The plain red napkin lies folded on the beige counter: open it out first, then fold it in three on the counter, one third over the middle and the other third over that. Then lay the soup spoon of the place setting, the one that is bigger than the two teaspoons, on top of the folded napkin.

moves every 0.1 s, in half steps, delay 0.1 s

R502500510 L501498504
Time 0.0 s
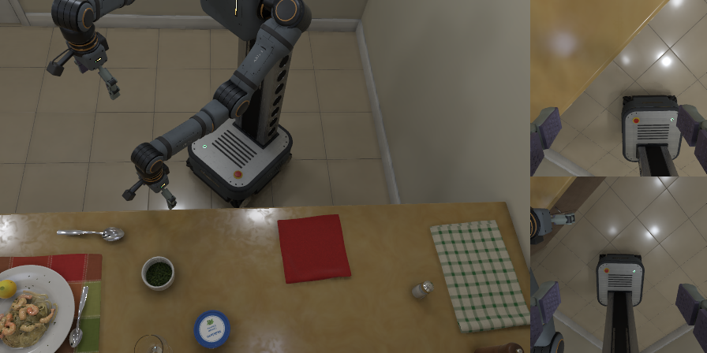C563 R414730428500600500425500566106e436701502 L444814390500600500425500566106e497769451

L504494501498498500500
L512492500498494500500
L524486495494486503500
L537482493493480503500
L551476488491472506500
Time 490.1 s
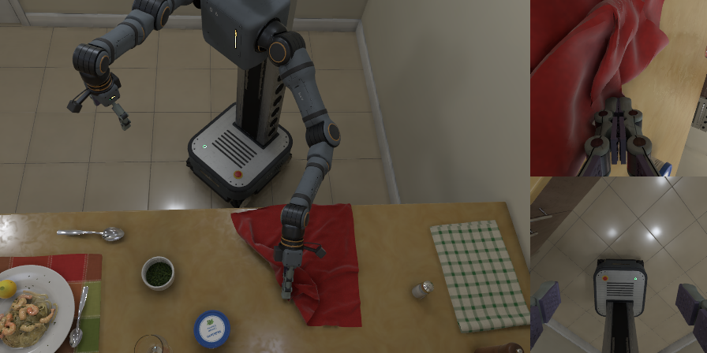C563 R414766428500600500425500566106e436736502 L542818319497565424508424435000e570794439

hold
hold
L500504502
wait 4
L496504501
L492502500
L485502495
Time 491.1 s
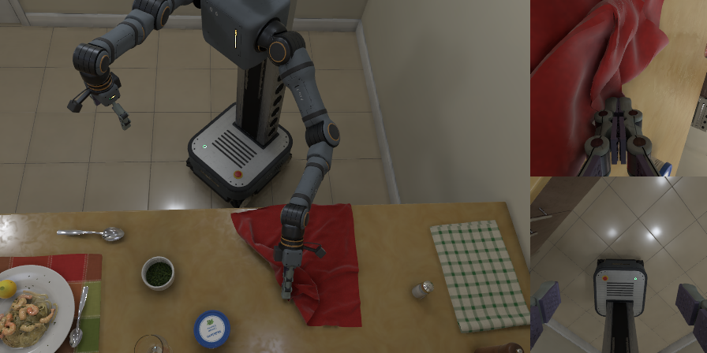C563 R414766429500600500425500566106e436736502 L542818319497564424508424436000e570795439

L478502492
L471502489
L467502486
L464502484
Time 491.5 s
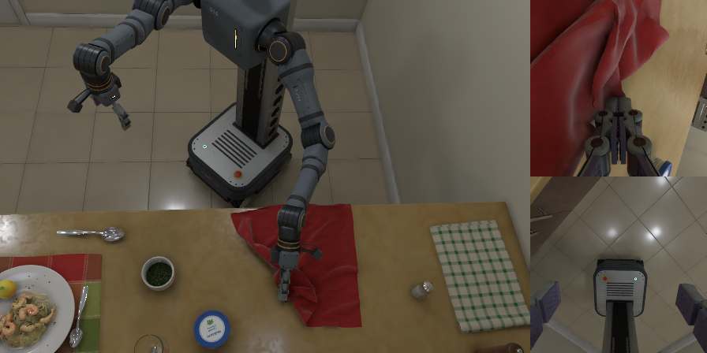C563 R414766428500600500425500566106e436736502 L539818318497565424508424435000e566796438

L462502483
L462502483
L460502483
L458502484
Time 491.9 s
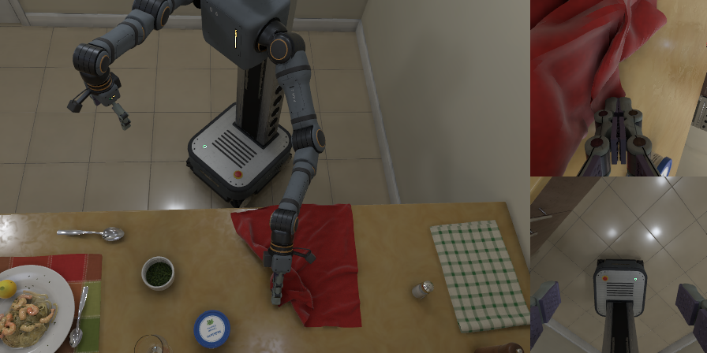C563 R414766428500600500425500566106e436736502 L534818315497565424508424435000e559797435

L460502485
L463502487
L467502488
L474502491
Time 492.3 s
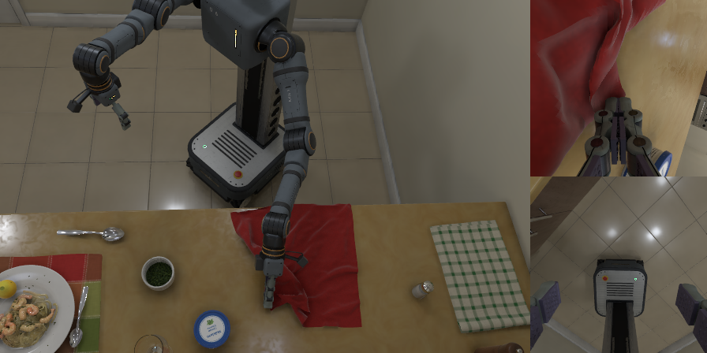C563 R414766428500600500425500566106e436736502 L528818312497565424508424435000e552797433

L480502492
L487502496
L492502500
hold
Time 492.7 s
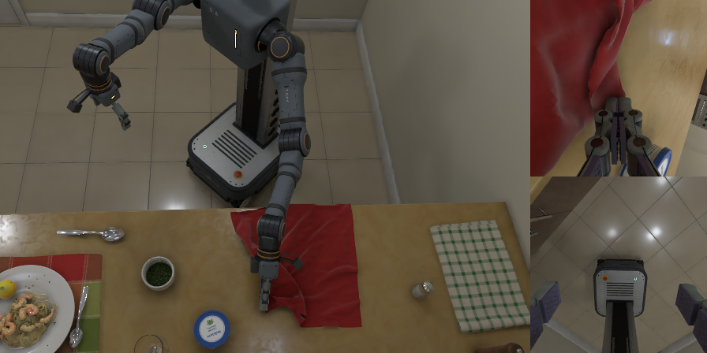C563 R414766428500600500425500566106e436736502 L525818311497565424508424435000e547796432

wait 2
L494502501
L491502498
L485502495
L478502492
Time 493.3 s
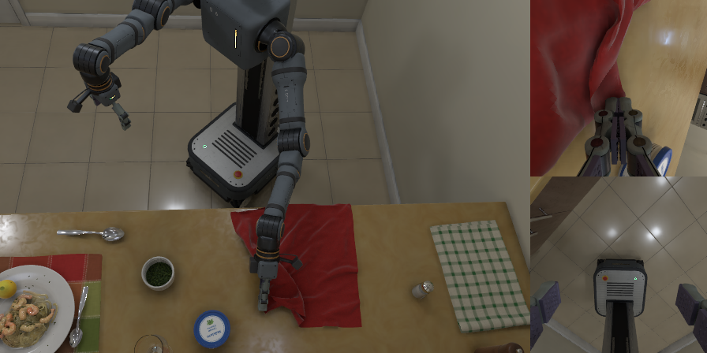C563 R414766428500600500425500566106e436736502 L525818310497565424508424435000e546796432

L471504489
L467504486
L464504484
L462504485
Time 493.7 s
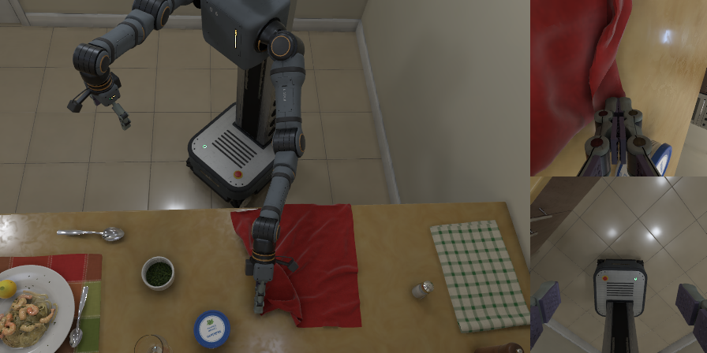C563 R414766428500600500425500566106e436736502 L521818309497565424508424435000e542794431

L462504485
L462504485
L462502485
L462502485
